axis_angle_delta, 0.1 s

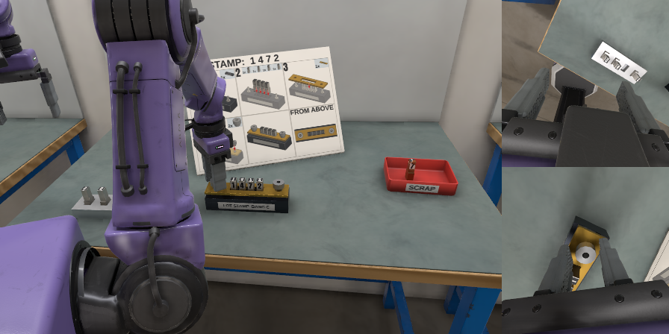R 463 -362 67, 1 0 -100, 97 24 1, 38. L 557 -6 249, 0 0 -100, 0 -100 0, 94. Camera -242 -290 519, 84 -19 -52, -25 -97 -5

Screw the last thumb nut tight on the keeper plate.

right position: 0.1 0.0 0.0; rotation: 0.00 0.00 1.00 20.5
left position: 0.0 0.0 0.0
